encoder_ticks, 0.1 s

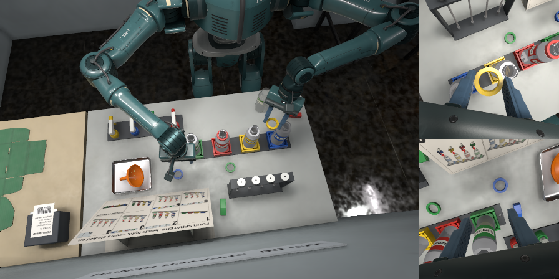R joints 90 46 -97 89 -90 83 49, 510 -249 179, 0 0 -100, -10 -100 0, 57. L joints 105 41 -106 123 -102 62 50, 430 84 239, 33 -23 -92, -58 -81 0, 42. Torso joints 433. Base. Camera 749 -167 1021, -34 3 -94, 13 99 -1
3067,2570,949,3061,1024,2995,2604,57,3242,2518,839,3447,883,2759,2616,42,433,0,0,2048

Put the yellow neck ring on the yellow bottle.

3035,2584,939,3026,1001,2960,2604,57,3226,2472,843,3437,861,2761,2659,39,433,0,0,2048
